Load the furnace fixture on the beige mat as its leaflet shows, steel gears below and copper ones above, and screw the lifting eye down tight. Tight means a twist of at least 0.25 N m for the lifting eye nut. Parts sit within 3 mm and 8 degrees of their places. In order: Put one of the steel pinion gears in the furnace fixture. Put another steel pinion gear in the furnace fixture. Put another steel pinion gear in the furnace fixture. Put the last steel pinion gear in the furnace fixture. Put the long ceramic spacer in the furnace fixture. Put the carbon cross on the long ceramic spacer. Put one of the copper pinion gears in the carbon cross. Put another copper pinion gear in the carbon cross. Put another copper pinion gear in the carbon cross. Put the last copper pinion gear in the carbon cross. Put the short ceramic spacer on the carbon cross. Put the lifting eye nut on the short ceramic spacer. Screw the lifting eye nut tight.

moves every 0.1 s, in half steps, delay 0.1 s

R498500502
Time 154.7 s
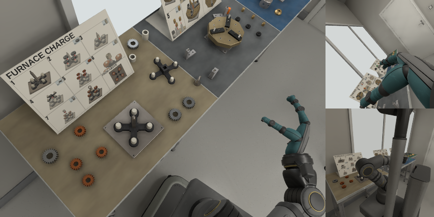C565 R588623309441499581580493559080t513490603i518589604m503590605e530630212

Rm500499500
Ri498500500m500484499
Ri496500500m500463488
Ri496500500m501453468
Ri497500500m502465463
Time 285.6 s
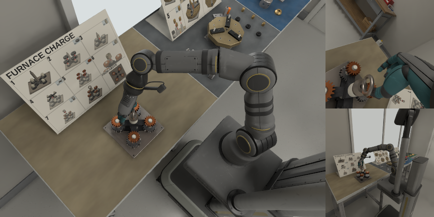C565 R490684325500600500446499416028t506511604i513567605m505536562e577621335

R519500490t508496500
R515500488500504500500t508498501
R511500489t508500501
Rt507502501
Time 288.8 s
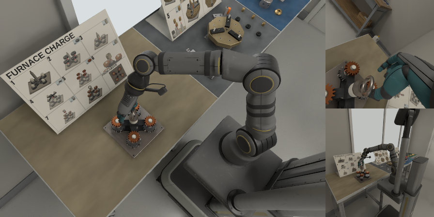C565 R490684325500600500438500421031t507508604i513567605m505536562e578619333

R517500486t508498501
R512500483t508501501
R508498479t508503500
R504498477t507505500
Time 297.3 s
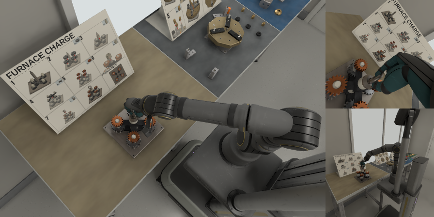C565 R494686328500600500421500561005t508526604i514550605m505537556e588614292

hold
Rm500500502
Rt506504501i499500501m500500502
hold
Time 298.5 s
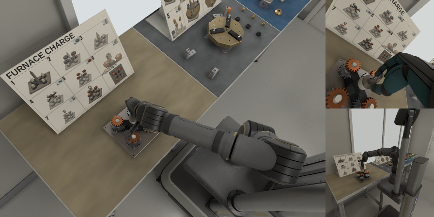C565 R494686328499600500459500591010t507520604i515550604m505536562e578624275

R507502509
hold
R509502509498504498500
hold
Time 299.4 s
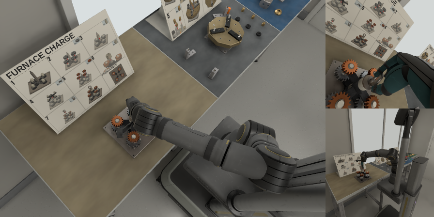C565 R494686328500600500466500594010t505520604i515549605m505536562e576625274

R502500504
R500500504500500500500
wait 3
R500500502
hold
hold
R500500504
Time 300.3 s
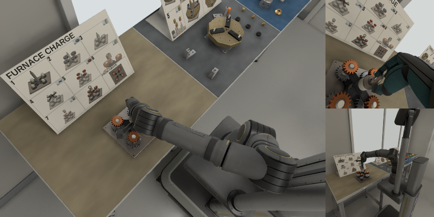C565 R493686328500600500466499594010t505520604i514550605m505536562e576625274

R500500504500498500500
R505500508498474498500t508504500i499504500
R509502509498444498500t508498501i498511501
R509502511498418498500t508493500i499515500m500500501
R509498509500406500500t506493500i498516501
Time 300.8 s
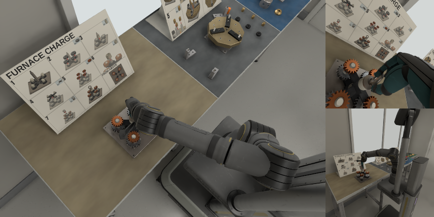C565 R494686328500600500456500590011t507520605i514550605m505537562e579623276

R507474509500426500500t504494499i498517500
R507444507498454502500t501497500
R509426509491482509500t500499500i500501500
R514424517480496516500
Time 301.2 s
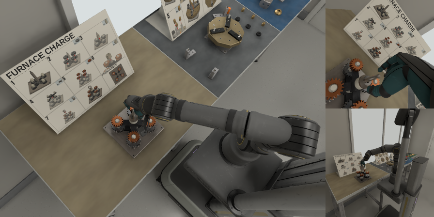C565 R495681329500600500423500563028t513512604i512569605m505536563e590614292

R520434522468502524500
R523442526463504528500
R525450527461506530500i500499500
R527454529463506532500
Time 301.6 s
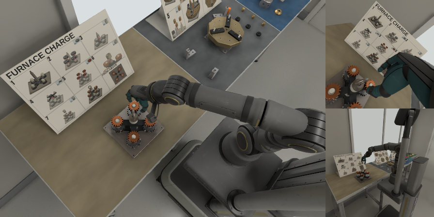C565 R497672331490599487423501563026t513512604i512567605m505536563e595613293

R530456533463506532500
R532460537463506532500
R537464540469504528500
R537468540474504523500
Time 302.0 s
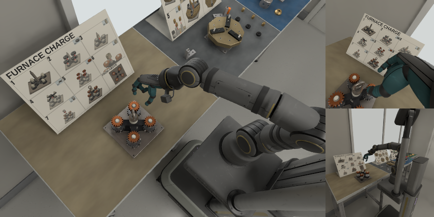C565 R502664335471589466425501566026t513512604i512566605m505536563e602613294

R528476531484502516500
hold
R507494509
hold
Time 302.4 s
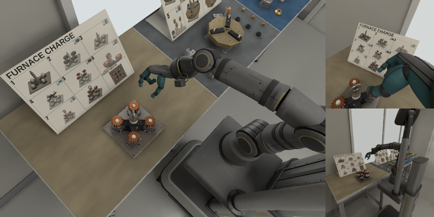C565 R505660339464583459426501567026t513512604i512566605m505536563e603613294

hold
hold
hold
hold
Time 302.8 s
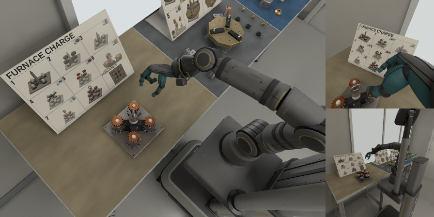C565 R506660340463583458425501567026t513512604i512566605m505536563e603613294

hold
hold
hold
hold
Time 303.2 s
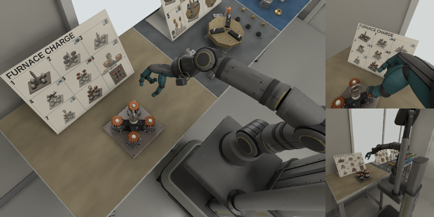C565 R506660340463583458425501567026t513512604i512566605m505536563e603613294

hold
hold
hold
hold
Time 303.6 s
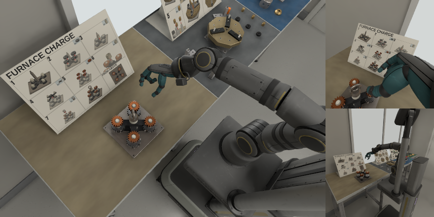C565 R506660340463583458425501567026t513512604i512566605m505536563e603613294

done
